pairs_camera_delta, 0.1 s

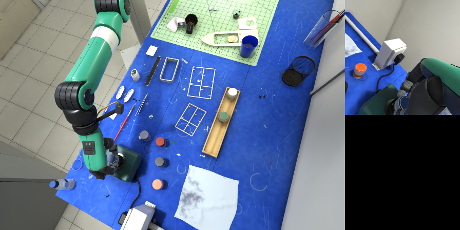R -203 152 645, 11 34 93, -6 94 -34, 25, tips 22 33 153, 30 78 154, 5 80 155. Camera 1513, -11 -34 -93

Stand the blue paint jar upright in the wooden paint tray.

position x=-1 y=-2 z=-4 grip=-15 thumb thumb_x=+1 thumb_y=+16 thumb_z=-4 index index_x=+0 index_y=-11 index_z=-3 middle middle_x=+0 middle_y=-6 middle_z=-2
